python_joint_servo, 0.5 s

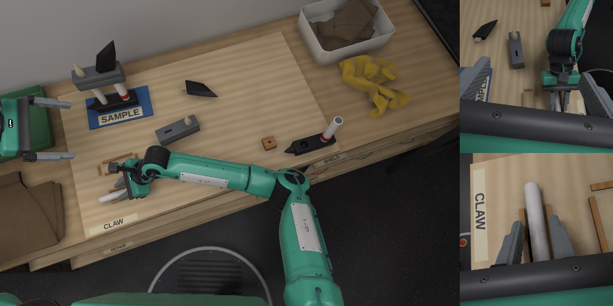R joints 57 2 -79 92 -102 58 -32, 414 258 43, -25 67 -70, 93 36 1, 32. L joints 54 78 -31 118 124 -70 138, 487 292 346, 23 -76 -61, -97 -20 -12, 110. Torso joints 604. Base. Camera 213 -83 1002, 33 1 -94, 3 -100 0
right.servo_j([0.989, 0.039, -1.387, 1.602, -1.772, 1.018, -0.564])
right.gripper.move(0.032)
left.servo_j([0.942, 1.355, -0.537, 2.068, 2.157, -1.223, 2.402])
left.gripper.move(0.110)
torso.move(0.604)
base.move(0.000, 0.000, 0.000)

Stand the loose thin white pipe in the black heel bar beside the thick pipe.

right.servo_j([0.976, 0.020, -1.400, 1.576, -1.783, 1.003, -0.570])
right.gripper.move(0.000)
left.servo_j([0.941, 1.355, -0.537, 2.067, 2.158, -1.223, 2.401])
